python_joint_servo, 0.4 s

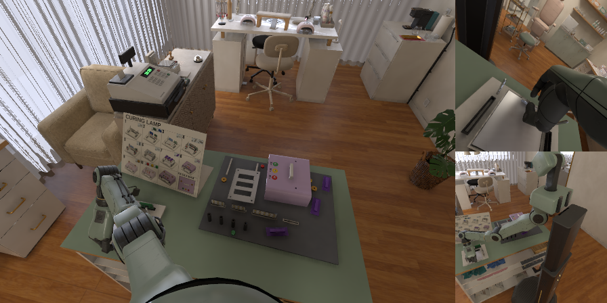R joints -30 46 36 29 -107 -127, 515 343 32, -3 -2 -100, -94 35 2, 6, tips 22 39 129, 24 75 131, 8 52 90, -14 49 79. Torso joints 715. Base. Camera 110 -13 867, 69 -11 -72, -16 -99 0
arm.servo_j([-0.520, 0.796, 0.636, 0.503, -1.873, -2.214])
arm.gripper.move(0.006)
arm.move_thumb(0.022, 0.039, 0.129)
arm.move_index(0.024, 0.075, 0.131)
arm.move_middle(0.008, 0.052, 0.090)
arm.move_ring(-0.014, 0.049, 0.079)
torso.move(0.715)
base.move(0.000, 0.000, 0.000)

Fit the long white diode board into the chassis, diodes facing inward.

arm.servo_j([-0.519, 0.774, 0.733, 0.516, -1.941, -2.175])
arm.move_index(0.023, 0.075, 0.130)
arm.move_ring(-0.014, 0.048, 0.079)
